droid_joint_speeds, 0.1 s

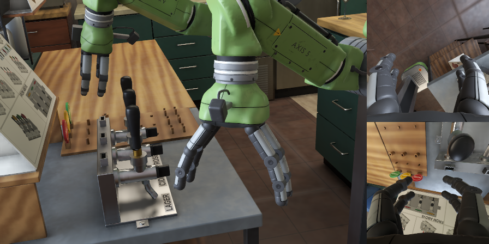R joints -17 22 34 65 101 145 38, 621 -116 210, 23 -27 -93, 0 96 -28, 62, tips 19 -39 147, 18 39 147, -18 38 147, -18 -38 147. L joints 21 -25 64 86 108 154 -122, 422 360 169, 11 16 -98, 84 -54 0, 126, tips 18 74 147, 18 -74 147, -18 -74 147, -18 74 147. Torso joints 808. Base. Camera 565 905 501, -13 -92 -38, -98 17 -7

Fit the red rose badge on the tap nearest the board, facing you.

[0.32, 0.35, -0.62, -0.10, 0.63, -0.86, 0.44, 0.50, 0.000, 0.000, 0.000, 0.000, 0.000, 0.000, 0.000, 0.000, 0.000, 0.000, 0.000, 0.000, 0.01, -0.02, 0.01, 0.02, 0.00, 0.00, -0.01, 0.00, 0.000, 0.000, 0.000, 0.000, 0.000, 0.000, 0.000, 0.000, 0.000, 0.000, 0.000, 0.000, 0.000, 0.000, 0.000, 0.00]
